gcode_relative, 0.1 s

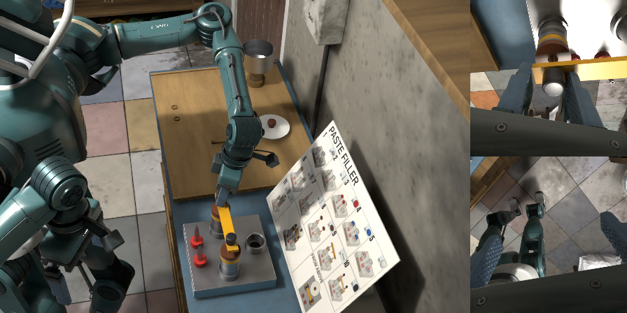R 309 -279 389, 0 0 -100, 0 -100 0, 110. L 424 130 174, -20 -4 -98, 14 -99 1, 39. Base. Camera 695 -754 1227, -19 68 -71, 95 30 3

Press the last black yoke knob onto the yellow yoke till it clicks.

T2 G91 G1 X-0.1 Y-0.1 Z3.5 A0.0 B0.0 C0.0 S39.9
